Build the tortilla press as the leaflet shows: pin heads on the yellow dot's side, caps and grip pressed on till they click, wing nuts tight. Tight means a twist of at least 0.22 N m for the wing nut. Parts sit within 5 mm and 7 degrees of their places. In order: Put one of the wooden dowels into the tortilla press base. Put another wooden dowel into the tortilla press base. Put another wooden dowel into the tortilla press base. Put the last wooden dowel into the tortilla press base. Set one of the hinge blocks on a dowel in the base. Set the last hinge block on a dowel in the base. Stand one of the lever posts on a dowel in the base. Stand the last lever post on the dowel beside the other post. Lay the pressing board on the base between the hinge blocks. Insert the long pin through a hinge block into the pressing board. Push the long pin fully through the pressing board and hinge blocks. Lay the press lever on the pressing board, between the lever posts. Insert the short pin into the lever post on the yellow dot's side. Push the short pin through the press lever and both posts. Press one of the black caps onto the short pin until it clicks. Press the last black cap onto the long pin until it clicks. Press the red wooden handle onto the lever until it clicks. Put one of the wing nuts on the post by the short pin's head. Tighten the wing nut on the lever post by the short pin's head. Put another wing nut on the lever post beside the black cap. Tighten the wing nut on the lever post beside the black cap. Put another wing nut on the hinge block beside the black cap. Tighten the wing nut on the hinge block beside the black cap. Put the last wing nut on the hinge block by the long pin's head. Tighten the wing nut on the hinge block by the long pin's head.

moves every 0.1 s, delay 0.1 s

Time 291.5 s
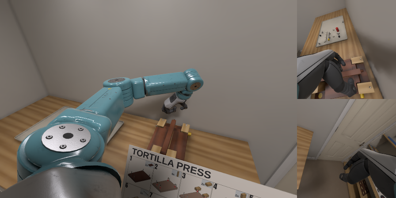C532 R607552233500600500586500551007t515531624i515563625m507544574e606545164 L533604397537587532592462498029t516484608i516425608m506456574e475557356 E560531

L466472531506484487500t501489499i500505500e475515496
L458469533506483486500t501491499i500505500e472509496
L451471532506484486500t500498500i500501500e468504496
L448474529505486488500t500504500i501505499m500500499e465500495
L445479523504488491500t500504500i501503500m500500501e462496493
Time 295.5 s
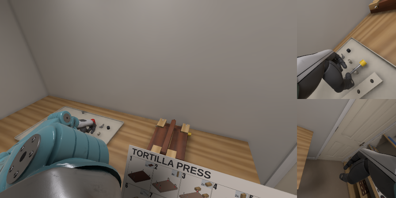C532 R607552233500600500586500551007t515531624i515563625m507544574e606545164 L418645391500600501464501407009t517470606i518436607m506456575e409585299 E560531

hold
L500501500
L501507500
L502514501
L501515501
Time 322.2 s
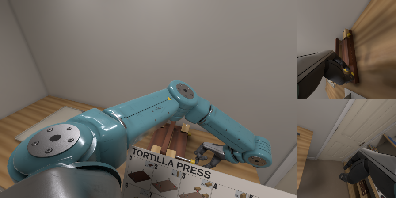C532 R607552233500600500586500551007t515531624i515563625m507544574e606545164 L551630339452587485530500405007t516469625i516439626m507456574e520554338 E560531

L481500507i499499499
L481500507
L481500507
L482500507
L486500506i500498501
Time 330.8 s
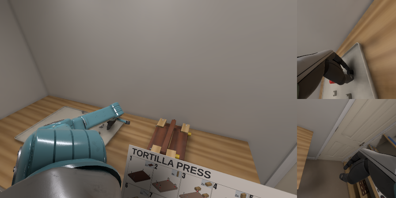C532 R607552233500600500586500551007t515531624i515563625m507544574e606545164 L438648414458591493516500401007t515469625i515437626m507456575e428582331 E560531

Lt500497499i500503499
Lt501492497i502508497m500501498
L500499500t502486495i503514495m500500497
L500496500t502484495i503515495m500500497
L500491500i502515495m500500497
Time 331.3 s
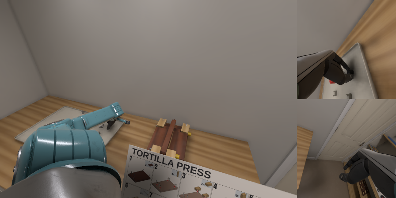C532 R607552233500600500586500551007t515531624i515563625m507544574e606545164 L438648414458591493516500401004t515467624i517439625m507456572e428582331 E560531

L500486500m500500497
L500484500m500500497e494491501
L500489500m500500497e496492502
hold
Lm500500497
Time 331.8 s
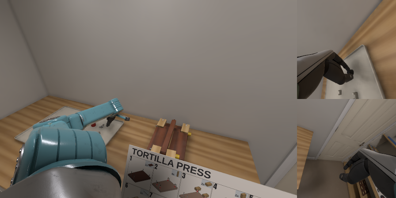C532 R607552233500600500586500551007t515531624i515563625m507544574e606545164 L438642414459591493516500401004t515467624i516440625m507456568e426579332 E560531

hold
Lm500500497
R503501496 L500493500
R507503488e496498479 L500483500
R512506478e490492463 L500470500m500499498
R516508470e485494453 L499459499
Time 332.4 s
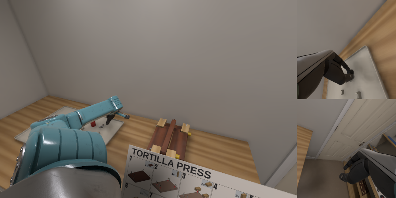C532 R609553230500600500586500551007t515531624i515563625m507544574e605545160 L438637414458591493515500401004t515467624i516440625m507456564e425578331 E560531

R518509468e483500456 L500449500
R517509470 L500443500
R513506478 L500439501
R507503489 L500439500
L500445500
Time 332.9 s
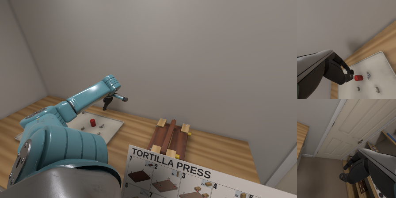C532 R617557216500600500586500551007t515531624i515563625m507544574e598545141 L437609414459591494515500401005t515467624i516440625m507455562e422572332 E560531

L500454500
L500468500t503485495e502488507
L500485500
hold
hold
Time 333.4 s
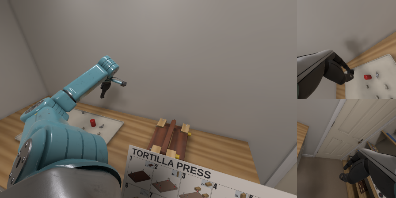C532 R618557216500600500586500551007t515531624i515563625m507544574e597545140 L438592414459591493515500401005t516467624i516440625m507455562e422567335 E560531

B500500501
L500500500 B501498506
B501496517
B502493530
B504490542
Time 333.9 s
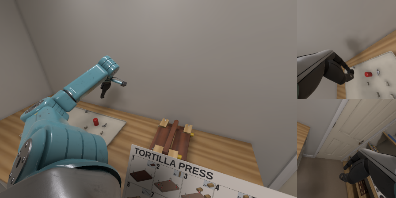C532 R618557216500600500586500551007t515531624i515563625m507544574e596545139 L438592414458591493516500401005t517467624i516440625m507455562e423567336 E560531

B505487551
B505485560
B506483567
B507482573
B507482576
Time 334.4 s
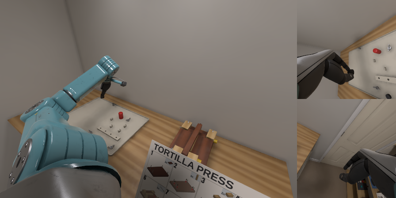C532 R618557216500600500586500551007t515531624i515563625m507544574e594545138 L438592414459591493516500401005t517467624i516440625m507455562e425567338 E560531

B507482576
B507482575
B506483572
B506484567
B505485560
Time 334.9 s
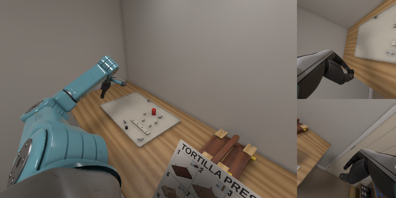C532 R618557216500600500586500551007t515531624i515563625m507544574e594545138 L438592414459591493515500401005t517467624i516440625m507455562e424567337 E560531

B505487551
B504490541
B502493530
B501496518
hold
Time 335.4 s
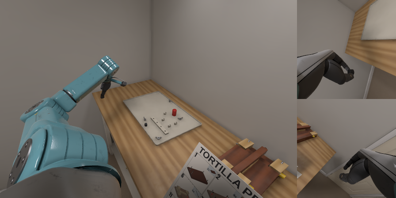C532 R617557216500600500586500551007t515531624i515563625m507544574e596545139 L438592414459591493515500401005t517467624i516440625m507455562e423567336 E560531

hold
hold
hold
hold
R500501500
R500504500e501506502 L500504500e503509500
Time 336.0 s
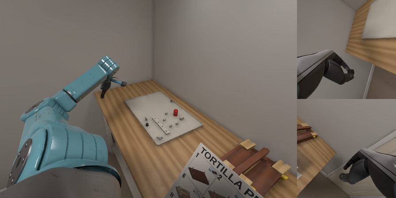C532 R618557216500600500586500551007t515531624i515563625m507544574e597545140 L438592414458591493516500401005t517467624i516440625m507455562e422567335 E560531

R501509500e503514503 L500509500t500485495e506520501
R501515501e504521504 L501515500e508528501
R501521501e505525504 L501520501e509532501
R500525500e504528503 L500524501e510535500
R500528500e503528501 L500528500e509536499
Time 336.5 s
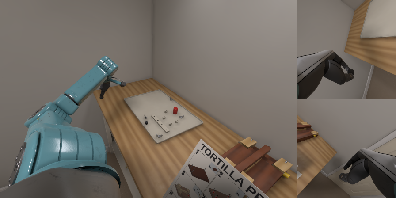C532 R616558215500600500586500551007t515531624i515563625m507544574e597547140 L436592414459591493516500401005t516467624i516440625m507455562e424571334 E560531

R500526501e503526501 L501526500500500501500e508533499
R501522500e504524503 L500522500e507529500
R501520500500500501500e505523503 L500520500e506527500
R500521500e505523503 L500521500e506528500
R500522500e505524502 L500522500e507529500
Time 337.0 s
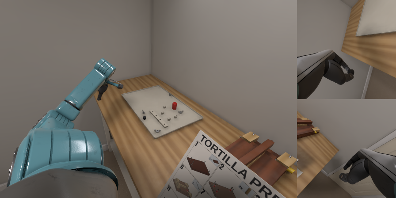C532 R614559214500600500586500551007t515531624i515563625m507544574e596550139 L434594412458590493516500401004t516467624i516440625m507455562e425577333 E560531

R500521500e505523503 L500521500e507528501
R500523500e505524502 L500523500e507529500
R500523500e505525502 L500523500e507529500
R500523500e505525502 L500523500e507528500
R500520500e505522503 L500520500e507526501
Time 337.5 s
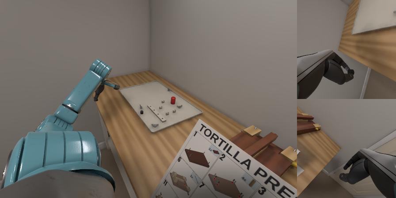C532 R610559212499600500586500551007t515531624i515563625m507544574e595551138 L430594410458590493516500401004t516467624i516440625m507455562e425580330 E560531

R500520500e505521502 L500519500e507526501
R500521500e505522502 L500520500e508527501
R500521500e506523502 L500522500e508527501
R500521500e506523503 L500521500e508527501
R500521499e506523502 L500521500e509528501
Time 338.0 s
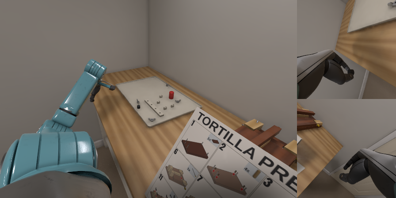C532 R606559209499600500586500550007t515531624i515563625m507544574e593551137 L426593407458590493516500401004t516467624i516440625m507455562e425583328 E560531

R499519499e506522503 L499520500e510529502
R499515500e509520506 L499516500e510527503
R499509500500500499500e507514505 L500510500e509520503
L500504500500500499500e507511502
R499500499 L499500499e504503500
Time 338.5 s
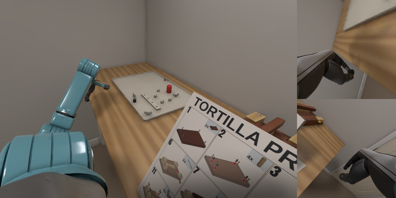C532 R601556206500600500586500550007t515531624i515563625m507544574e592550136 L421591405458590493516500401004t516467624i516440625m507455562e425585327 E560531

hold
hold
hold
hold
R501501508498491497500t500493500i500506500e501497502 L507495492500502497500
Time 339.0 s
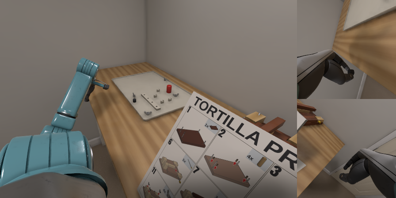C532 R601556206500600500586500550007t515531624i515563625m507544574e592550136 L421591405459591493515500401004t516467624i516440625m507455562e426586327 E560531

R502502518496482494500e502491503 L515489483499505493500
R502503527494473491500i500505500e505493506 L525486474498507488500
R502504532495467488500e507502513 L532486468497508486500
R501504534496465487500e508509515 L537487466497509484500e491497495
R500505533498466487500e506511514 L540488465496510484500e473484490
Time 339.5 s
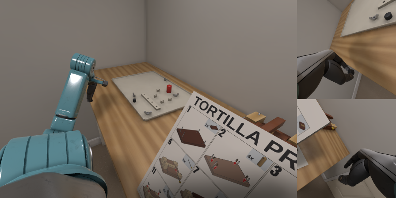C532 R602557216514599495563495578017t515525624i515569625m507544574e594549139 L431586395472596495506496400004t516467624i516440625m507455562e428589326 E560531

R498504533499465486500e505514513 L544487464494510483500e470478490
R498505535501463485500e503518513 L549488463493511482500e479480494
R499506537504461485500 L553488464492511481500e484482497
R498507537506460485500 L555489464491512481500e494489503
R497506536508460485500 L556489465490512481500
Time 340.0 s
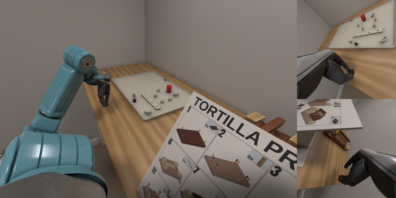C532 R602559235537592512500487599017t515525624i515569625m507544574e597556146 L455580376499599489485489402004t516467624i516440625m507455562e416580322 E560531

R497506536510460487500 L557489468490512481500
R497506535512461488500 L558490469489511482500
R497506535513461490500 L559491470489511483500
R497506534513464492500 L560492472488512483500
R496506532512468494500 L561493474487512483500
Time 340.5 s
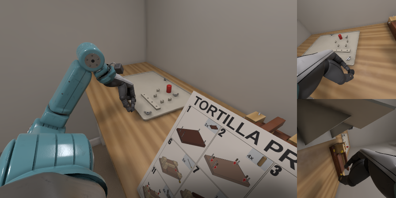C532 R600562255533577555433479571017t515525624i515569625m507544574e597567155 L486574359525592470461481410004t516467624i516440625m507455562e422579329 E560531

R492507538509476495500 L562493476487512484500
R487509550506485497500 L563494477486512484500
R481512559503493499500 L564496479485511484500e513484517
R476514560 L564497481485511485500
R476514548 L557499485487509487500
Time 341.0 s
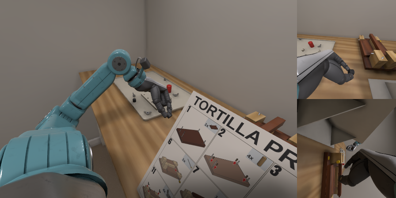C532 R594566279512567574410475537017t515525624i515569625m507544574e597574179 L519571345538573443437475426004t516467624i516440625m507455562e429574337 E560531

R481514530 L545501490489507490500
R485513518 L536502493491506492500
R486512514 L533502495492505493500e514481512
R488515512 L533506498492504493500e523503509
R494519506 L536512500491505493500e535529505
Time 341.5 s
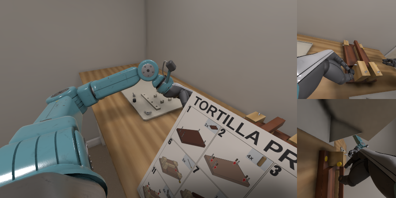C532 R584573296512566574410476537017t515525624i515569625m507544574e594577191 L542570339538554425423474442004t516467624i516440625m507455562e436561346 E560531

R497520502 L537517499490506493500
R500512500 L526521498492505495500t502488496i501512496
L512522499495503497500t502486495i501514495
L503515500t502488496i502512496
Lt501493498i501508498
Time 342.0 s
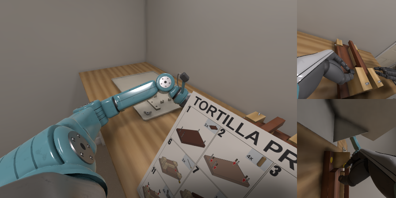C532 R582580297513566574410476537017t515525624i515569625m507544574e592581191 L555579338535539415416474453004t516467624i515440625m507455562e451575346 E560531

R500500500 Lt501494498i501506498
Lm500500501
Lt500494499
R499501503 L499500502
R497501508 L499501505
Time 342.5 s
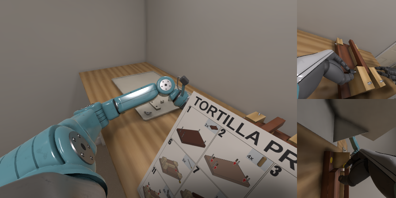C532 R582580297513566574410476537017t515525624i515569625m507544574e592581191 L556580338536539415416474453005t517467624i516439625m507455563e451576346 E560531

R497501509 L500501504
R498501506 L502501499
R499501503 L503500495
R499500501i500501500 L503500495
R499500501 L502500496
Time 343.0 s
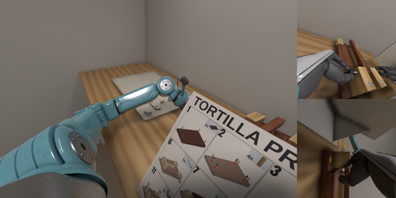C532 R581580301513566574410476537017t515525624i515568625m507544574e591581194 L556580339536539415416474453006t517468625i516439625m507455563e452577346 E560531

R499500501i499502500 L502500496
R499500502 L502500496
R499500502i499503501 L503500496
R499500502i499504501 L503500496
R499500502i499505501 L502500495t500492497i501507498
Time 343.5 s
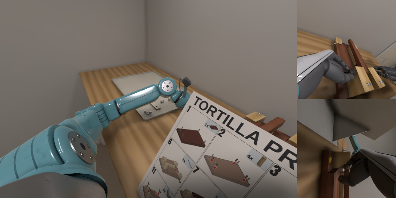C532 R581580301513566574410476537016t515524624i515566625m507544574e591581194 L557580337536539415416474453006t516468625i516439625m507455563e452577346 E560531

Ri499507501 L502500495t501490497i501508498
Ri499508501 Lt502489497i502510497
Ri499510501 Lt503488496i502512496
Ri499511502 Lt503486496i502513496
Ri499512502 Lt503485495i502514495
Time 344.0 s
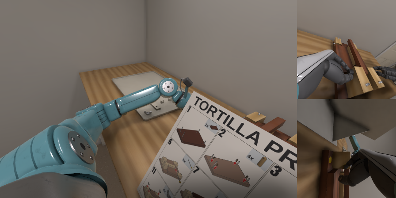C532 R581580301513566574410476537015t515524624i516565624m507544574e591581194 L558580336536539415416474452005t515467624i516440625m507455563e453577346 E560531

hold
Ri498512501
Ri498513501 L500500499
R500500500 L499500502
R501500497i498514502 L497500505
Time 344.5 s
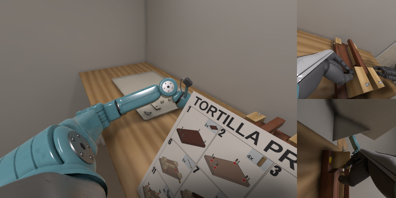C532 R581580301513566574410476537016t515524624i516566625m507544574e591581194 L558580336536539415416474453004t515466624i516440625m507455563e453577346 E560531

R502500495
R501500495 Lt502488496i502512496m500500499
R501500497i499505500 L499500503t501486496i502513496
Ri500502500 Lt501485495i502514495
Ri500499500
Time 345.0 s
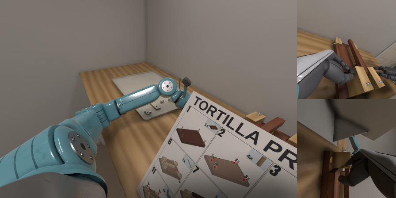C532 R582580299513566574410476537021t515524624i514577626m507544574e592581192 L557580337535539415416474453005t516467624i516440625m507455562e452577346 E560531

Ri500497500
Ri501494499
Ri501493499
L500500501
L501500499i502513496
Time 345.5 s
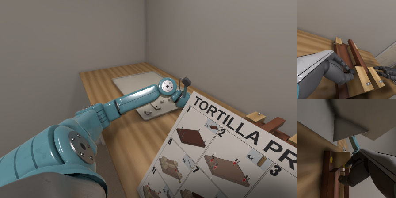C532 R582580299513566574410476537019t515524624i515572626m507544574e592581192 L557580337535539415416474453005t516467624i516440625m507455562e452577346 E560531

L502500498t500493498i501506498
Ri500499500 Lt500501500i500500499
Li500499500
Lt501502500i500499500
Lt501502500i500498500
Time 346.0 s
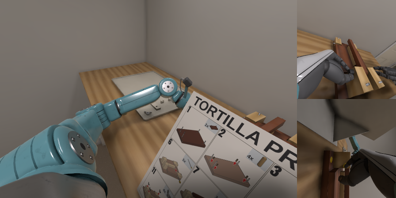C532 R582580299513566574410476537018t515524624i515570626m507544574e592581192 L558580336536539415416474453007t516468624i515438625m507455562e453577346 E560531

Lt500503500i500497500
Lt500503500i500497500
Lt500503500m500501504
Lt499502500i500498500m500501506
Lm499500507
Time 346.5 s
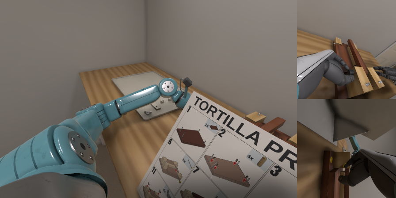C532 R582580299513566574410476537018t515524624i515570626m507544574e592581192 L558580336536539415416474453012t516472624i515435625m507455563e453577346 E560531

R501496498 L500492500t499501500m500500503
R504489494 L499480500t500501500i500499500m500502504
R504487493 L488472497t500503500i500498500m500501504
R502493496 L472471492
L460478491e460481496
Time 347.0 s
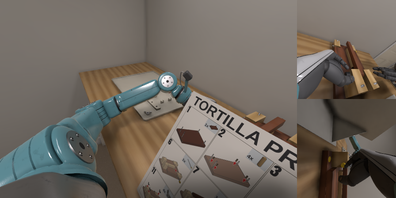C532 R583577297513566574411476537018t515524624i515570626m507544574e593580191 L556573336536539415416474452014t515474624i515432625m507458571e451574347 E560531

L455488495m500499502e463497488
L455495499e467513481
L449500506e471522476
L440503514
L439507521501502501500
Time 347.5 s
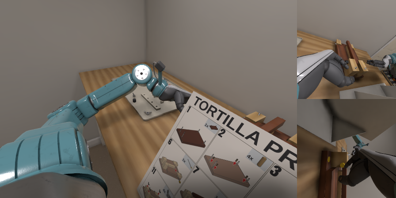C532 R583576297513566574410476537018t515524624i515570626m507544574e593579191 L533567334536539416416474452017t515476624i516431625m507456574e433574340 E560531

L445508526504505502500
L455507526509510505500
L465506525515516508500
L471505525521522510500
L472505528526526510500
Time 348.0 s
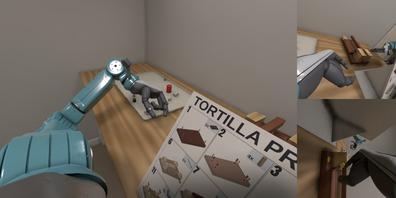C532 R583576296513566574410476537018t515524624i515570626m507544574e593579191 L507571346524551417412475459018t515476624i516431625m507456574e428577335 E560531

L472505530530528508500
L473506532532529505500
L475507533533530501500
L476507535533530498500
L476508536532529495500e496498498
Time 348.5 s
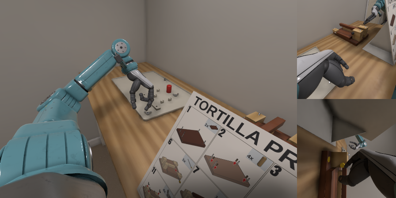C532 R583576297513566574410476537018t515524624i515570626m507544574e593579191 L491575363483588455403477493018t515476624i516431625m507456574e430562343 E560531

L478509537531529492500e491502494
L479510537530529488500e489509491
L481511539529529485500
L482512541528529482500
L485513542526529480500
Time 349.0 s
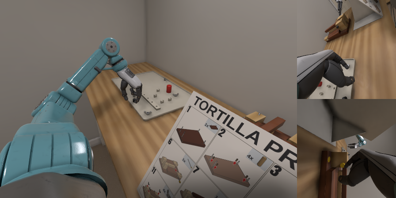C532 R583576296513566574411476537018t515524624i515570626m507544574e593579191 L480580385493598516406488533018t515476624i516431625m507456574e427565340 E560531

L488514539522527479500
L491515534517524480500
L494517525512518484500
L498518514508511490500
L500514506505505495500
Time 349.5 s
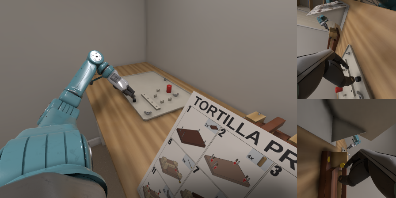C532 R583576296513566574410476537018t515524624i515570626m507544574e593579191 L476587404539582541427500569018t515476624i516431625m507456574e429570339 E560531

hold
hold
hold
L500501500
L503502504
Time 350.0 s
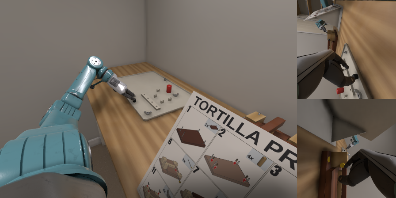C532 R583576296513566574410476537018t515524624i515570626m507544574e593579191 L476590406545578543430500572018t515476624i516431625m507456574e430571339 E560531

L505503507499501500500
L506505508
L505508506500500500500
L505510505
L505510505
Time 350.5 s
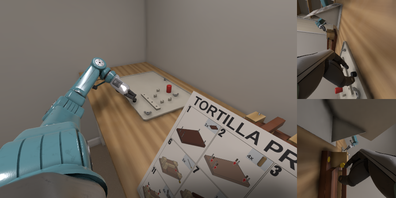C532 R583576296513566574410476537018t515524624i515570626m507544574e593579191 L478593409545579542431501572018t515476624i516431625m507456574e432569341 E560531

L504508504
L503505503t500498500i500502500
Lt500495500i500504500
hold
Lt500496500i500504500
